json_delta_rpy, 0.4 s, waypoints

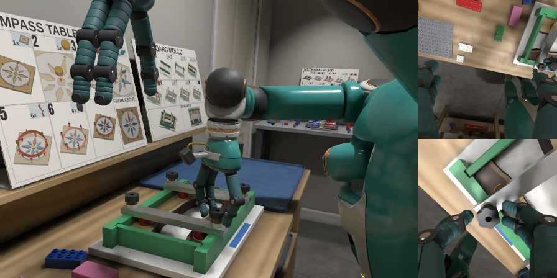R 392 107 961, 0 0 -100, 72 -69 0, 38, tips 0 -28 145, 12 28 147, -12 27 147. L 470 337 1199, 0 0 -100, 0 -100 0, 126, tips 0 75 145, 12 -74 147, -12 -74 147. Base. Camera 298 702 1218, 19 -96 -19, -98 -20 5

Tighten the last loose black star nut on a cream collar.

{"right": {"position": {"x": 0.2, "y": -0.9, "z": 0.8}, "rotation": {"roll": -0.1, "pitch": 0.0, "yaw": 48.9}, "thumb": {"thumb_x": 0.0, "thumb_y": 0.4, "thumb_z": -0.1}, "index": {"index_x": 0.0, "index_y": -0.1, "index_z": 0.0}}, "left": {"position": {"x": -0.2, "y": -0.1, "z": 0.1}}, "base": {"forward": 0.2, "left": 0.3, "turn_left": 0.0}}
